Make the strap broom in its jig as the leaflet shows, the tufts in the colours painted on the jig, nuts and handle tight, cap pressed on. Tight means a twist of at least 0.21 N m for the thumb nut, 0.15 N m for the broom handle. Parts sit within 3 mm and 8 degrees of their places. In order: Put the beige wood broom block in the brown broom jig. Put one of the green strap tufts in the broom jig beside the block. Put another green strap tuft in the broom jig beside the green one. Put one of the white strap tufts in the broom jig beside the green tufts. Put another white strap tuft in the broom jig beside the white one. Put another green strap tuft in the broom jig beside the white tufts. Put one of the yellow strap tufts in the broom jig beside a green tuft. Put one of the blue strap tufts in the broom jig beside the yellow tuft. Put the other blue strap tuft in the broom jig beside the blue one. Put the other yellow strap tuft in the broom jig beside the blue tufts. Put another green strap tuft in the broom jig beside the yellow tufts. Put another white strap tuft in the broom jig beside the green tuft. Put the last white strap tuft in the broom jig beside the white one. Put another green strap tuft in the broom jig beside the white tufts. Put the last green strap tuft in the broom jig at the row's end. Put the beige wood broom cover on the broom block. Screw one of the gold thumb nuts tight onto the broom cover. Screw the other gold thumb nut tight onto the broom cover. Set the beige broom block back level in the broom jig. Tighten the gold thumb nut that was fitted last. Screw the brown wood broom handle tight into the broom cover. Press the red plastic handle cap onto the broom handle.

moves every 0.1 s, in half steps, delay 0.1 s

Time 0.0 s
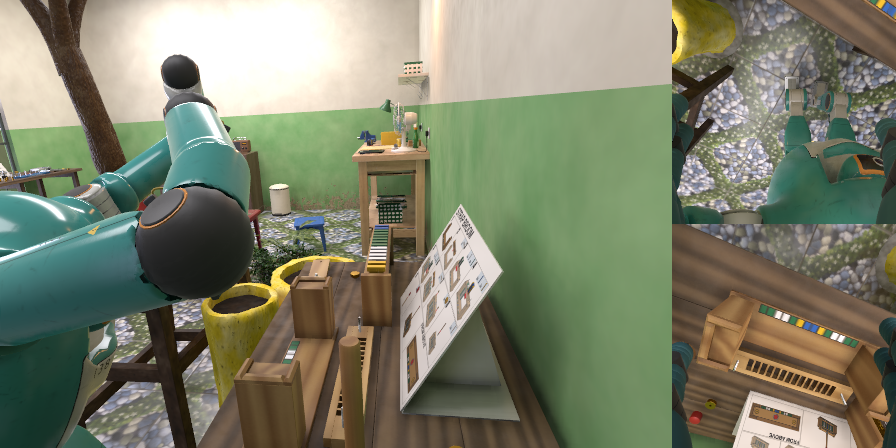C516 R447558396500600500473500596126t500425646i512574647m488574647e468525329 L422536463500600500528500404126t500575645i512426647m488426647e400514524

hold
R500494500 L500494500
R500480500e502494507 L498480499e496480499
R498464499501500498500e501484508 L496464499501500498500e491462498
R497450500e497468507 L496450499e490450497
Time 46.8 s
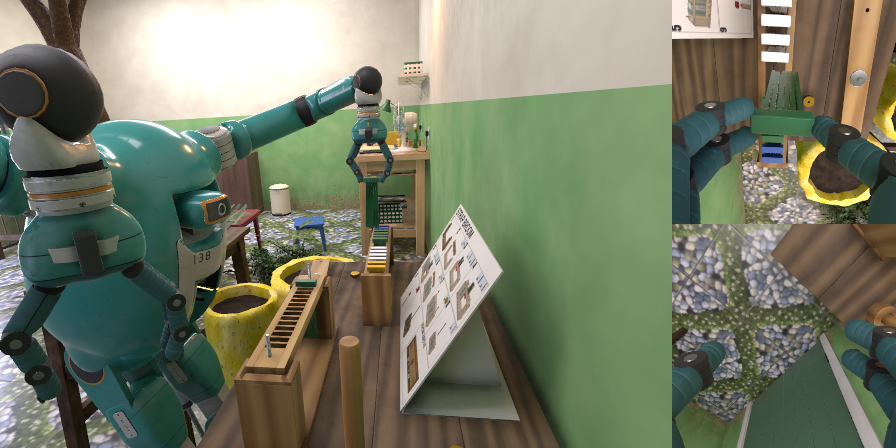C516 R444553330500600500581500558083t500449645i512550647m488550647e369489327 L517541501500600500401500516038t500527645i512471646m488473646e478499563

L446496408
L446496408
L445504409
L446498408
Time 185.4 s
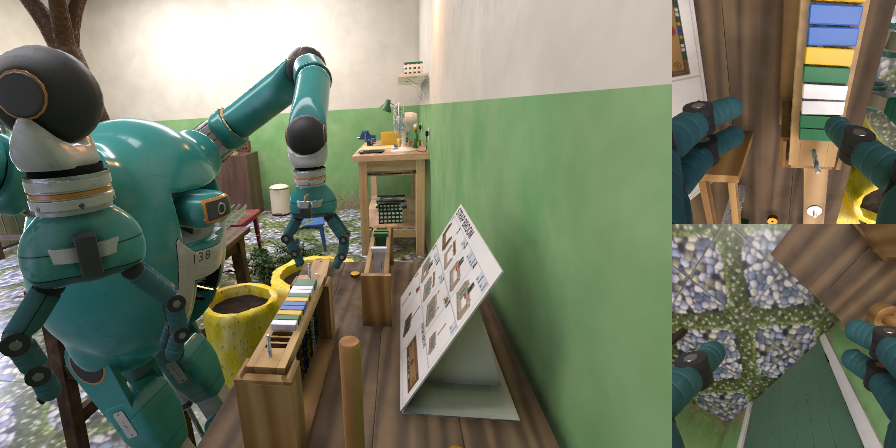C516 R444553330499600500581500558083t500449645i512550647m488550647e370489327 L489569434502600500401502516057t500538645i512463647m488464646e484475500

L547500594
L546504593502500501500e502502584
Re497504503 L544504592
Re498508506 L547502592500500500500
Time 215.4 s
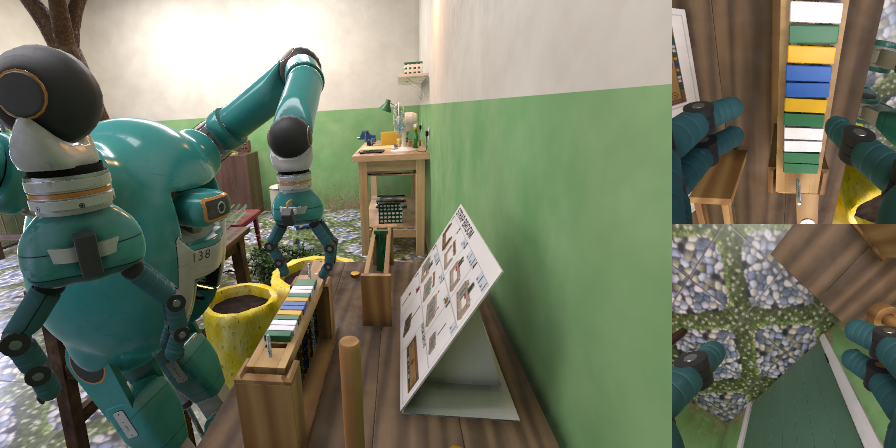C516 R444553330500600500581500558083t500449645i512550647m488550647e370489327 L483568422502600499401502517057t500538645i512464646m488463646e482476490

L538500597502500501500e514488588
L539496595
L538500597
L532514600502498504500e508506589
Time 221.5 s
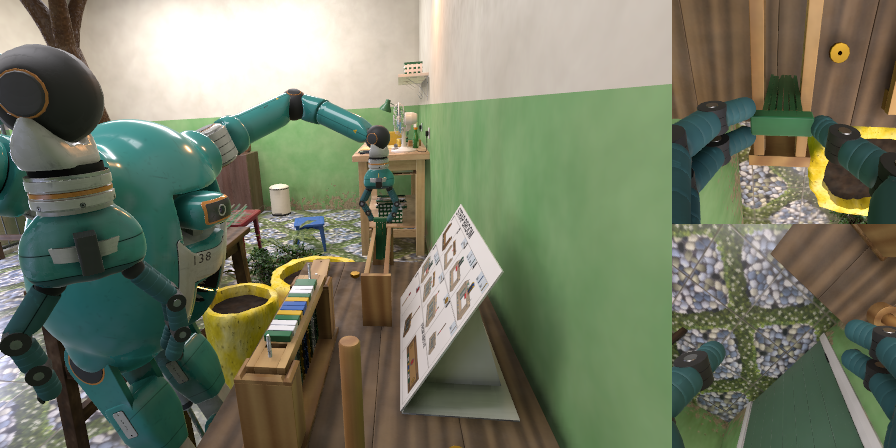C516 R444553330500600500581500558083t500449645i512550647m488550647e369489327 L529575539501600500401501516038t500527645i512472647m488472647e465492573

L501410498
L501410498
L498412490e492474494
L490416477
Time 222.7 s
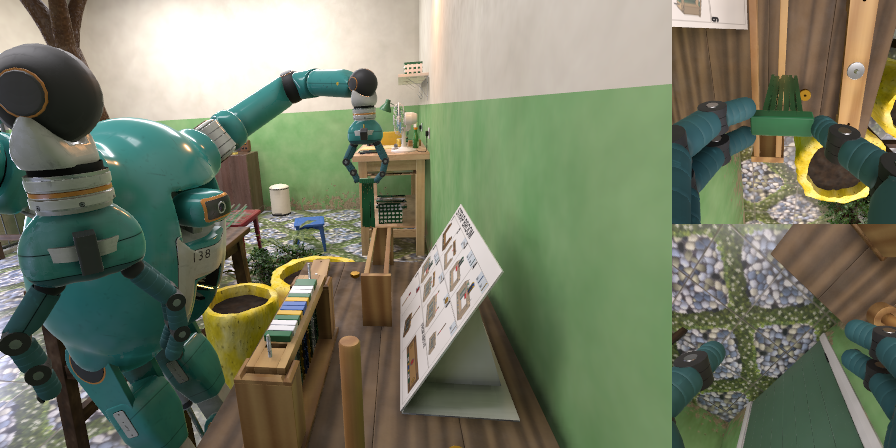C516 R444553330499600500581500558083t500449645i512550647m488550647e370489327 L515544505500600500401500516038t500527645i512473647m488472647e469479562

L465498400
L463496396498500499500e529474436
L463498396
L463498399
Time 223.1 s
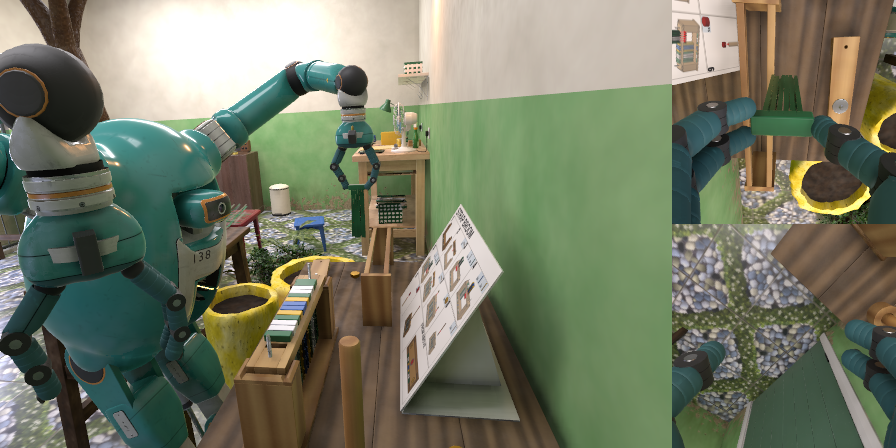C516 R444553330499600500581501558083t500449645i512550647m488550647e370489327 L507543483501600500401501516038t500527645i512473647m488472647e475474548

L462496400e523474424
L461500402
L462498400
L464510404e516492413
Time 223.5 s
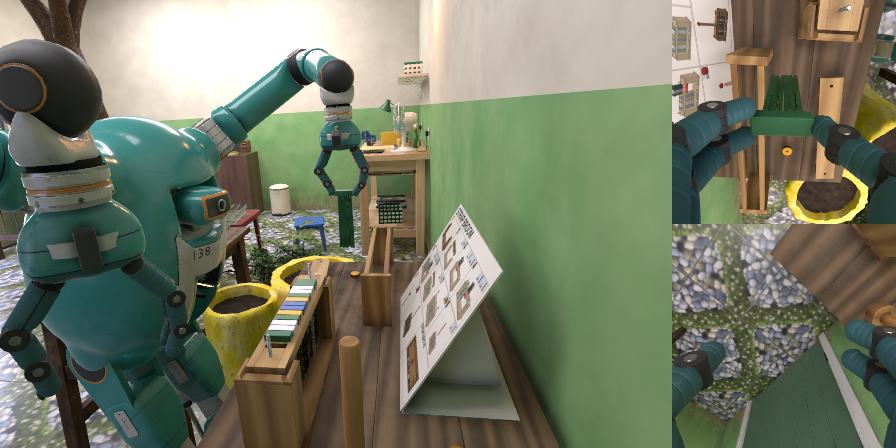C516 R444552330500600500581500558083t500449645i512550647m488550647e369487327 L500542465502600500401502516038t500527645i512473647m488472647e478469535

L465494403
L461494402
L461488399
L462500400498500499500e492494404
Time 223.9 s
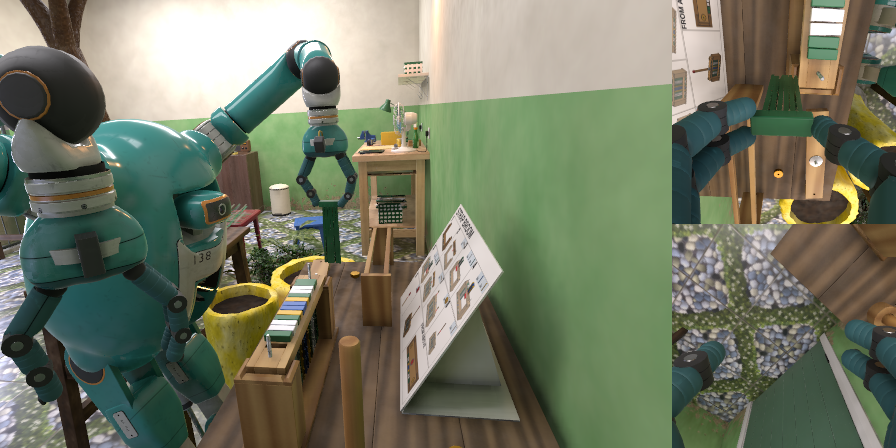C516 R444552330500600500581500558083t500449645i512550647m488550647e369489327 L491542441501600500401501516037t500527645i512473647m488472647e481468511

L465500400
L465498400
L464498402500500500500
L461498402e471508405
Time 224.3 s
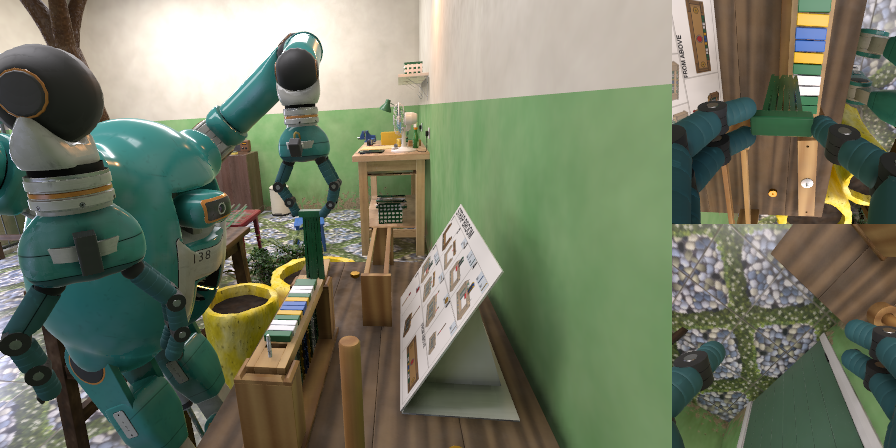C516 R444553330500600500581500558083t500449645i512550647m488550647e370489327 L483542419501600500401501516037t500527645i512473647m488472647e477469490

L460500403
L460500403
L464506407498500499500
L470500409
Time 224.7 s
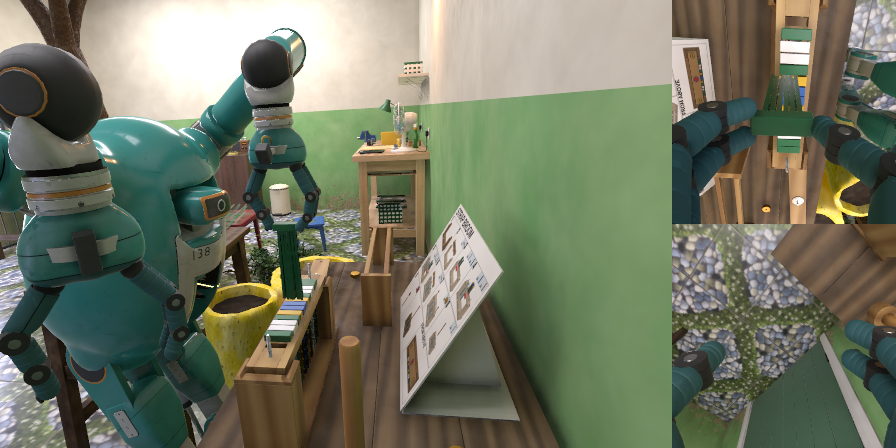C516 R444553330499600500581501558083t500449645i512550647m488550647e370488327 L474542399501600501401501516037t500527645i512473647m488472647e469473470

L479516434
L488534464
L497538488
L500530497
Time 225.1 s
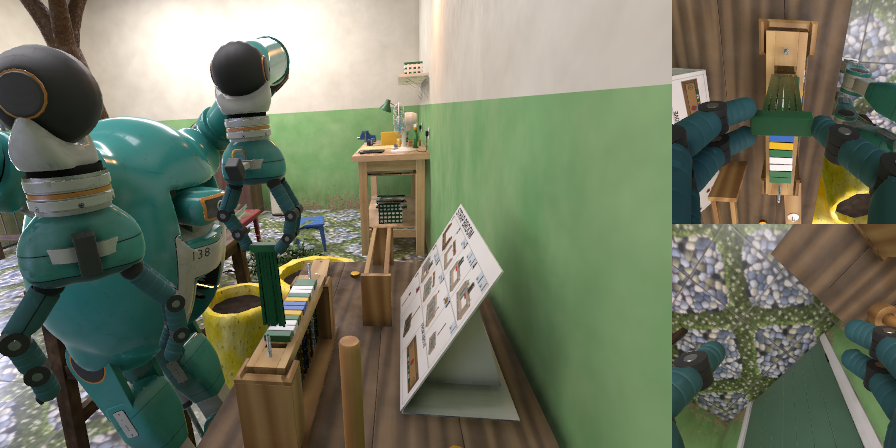C516 R444553330500600500581500558083t500449645i512550647m488550647e370488327 L470546387502600500401502516037t500527645i512473647m488472647e465478461

L499522502
L498514499
hold
L500502500
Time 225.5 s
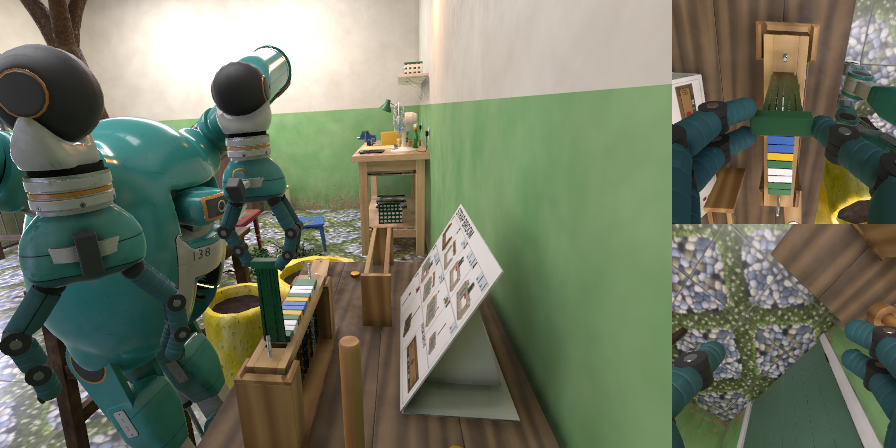C516 R444553330500600500581500558083t500449645i512550647m488550647e370488327 L469551386502600500401502516037t500527645i512473647m488472647e466481460

hold
hold
L502502501500502500500
L502506501500504500500
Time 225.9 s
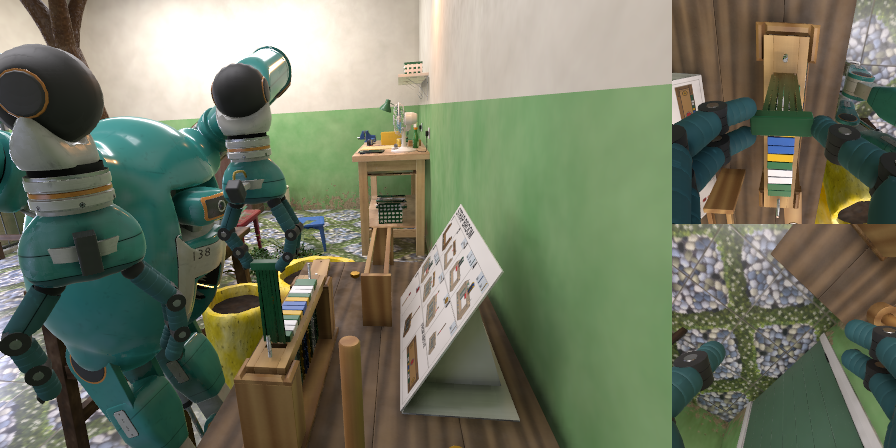C516 R444553330500600500581500558083t500449645i512550647m488550647e370488327 L469551387502600500401502516037t500527645i512473647m488472647e466481461

L503508500500504500500
L502508501
L500508500500502500500e495498496
L500508500
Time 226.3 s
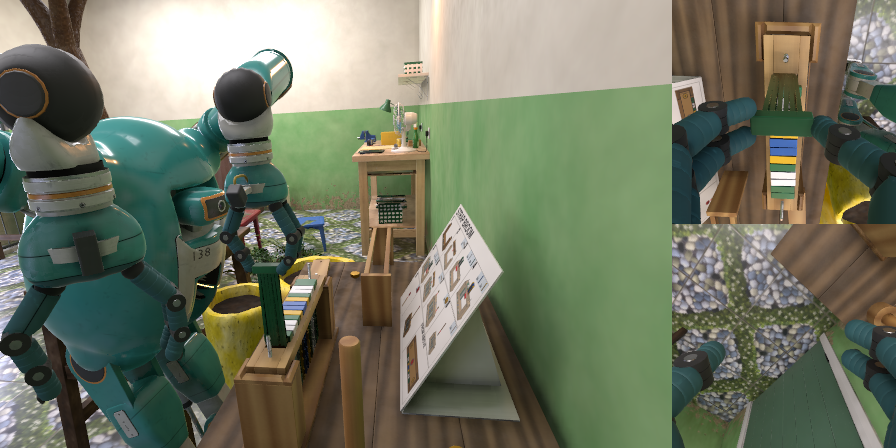C516 R444553330499600500581500558083t500449645i512550647m488550647e370488327 L470553387502600500402502519037t500527645i512473647m488472647e466481461

hold
L500506500
hold
hold
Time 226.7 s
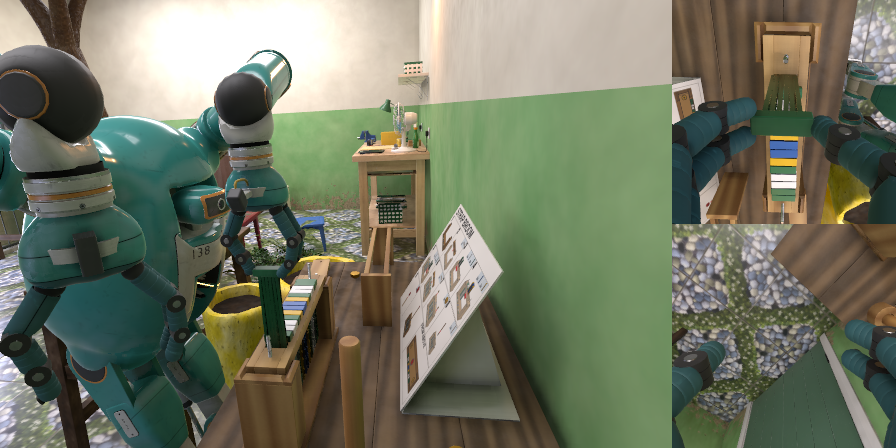C516 R444553330499600500581500558083t500449645i512550647m488550647e370488327 L470554387502600500402502519037t500527645i512473647m488472647e466481460

L500500500
L500502500
L500506500
L500506500
hold
